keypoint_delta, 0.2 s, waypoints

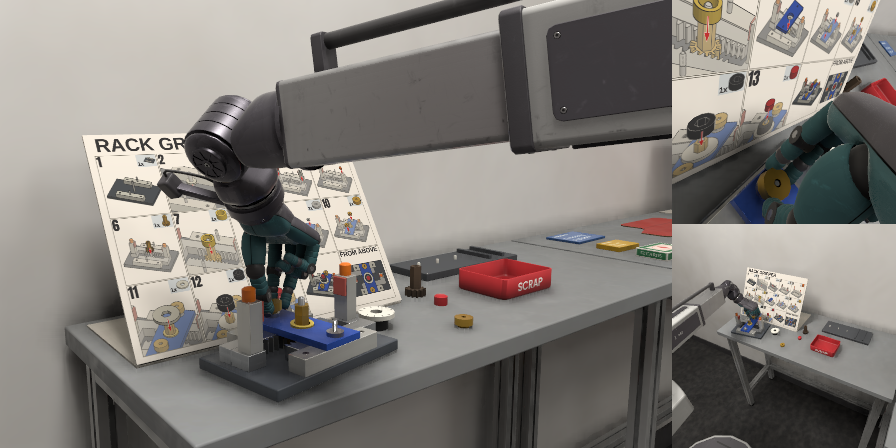R -79 216 742, -1 100 0, 41 0 91, 17, tips 11 29 121, 24 62 123, 6 61 123, -8 28 65, -17 31 57. Camera 280, 0 16 99, 100 1 0

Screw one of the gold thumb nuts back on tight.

R498500500503500517502500482t509514496i499493498m500493497r500500498l500500500
